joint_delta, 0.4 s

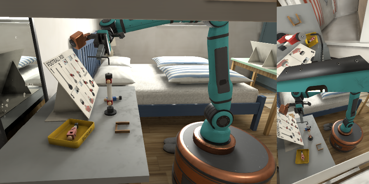R joints -8 7 96 62 79 -8, 712 280 277, -2 87 -50, -1 50 87, 4. Camera 452 1026 414, 11 -92 -37, -99 -12 2

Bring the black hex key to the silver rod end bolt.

R502508523505487470496
